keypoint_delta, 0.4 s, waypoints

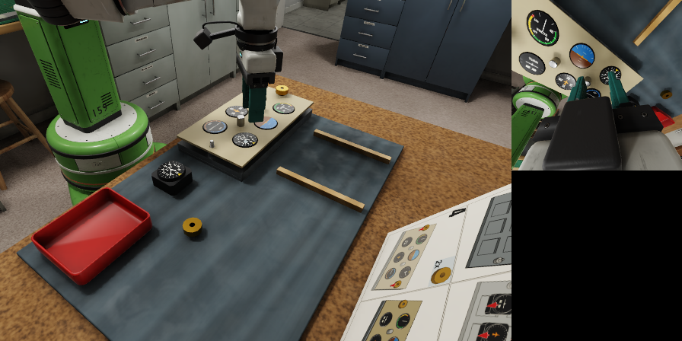R 6 321 549, -1 100 0, 23 0 -97, 43. Camera 421, 2 66 75, 100 -4 0

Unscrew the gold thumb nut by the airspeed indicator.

R557506636530499500470500501
